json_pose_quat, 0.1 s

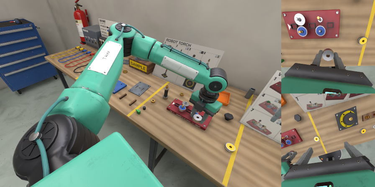R 629 -74 233, 0 0 -100, 0 -100 0, 110. L 556 187 106, -1 1 -100, -5 -100 -1, 39. Base. Head 50 40. Camera 110 65 574, 49 58 -65, 76 -64 0
{"right": {"position": [0.629, -0.074, 0.233], "rotation": [0.001, 1.000, 0.000, -0.001], "gripper": 0.110}, "left": {"position": [0.556, 0.187, 0.106], "rotation": [0.005, -1.000, 0.026, 0.003], "gripper": 0.039}, "base": [0.000, 0.000, 0.000], "head": [0.871, 0.700]}

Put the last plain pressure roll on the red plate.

{"left": {"position": [0.597, 0.204, 0.123], "rotation": [0.006, -1.000, 0.026, 0.003], "gripper": 0.030}}
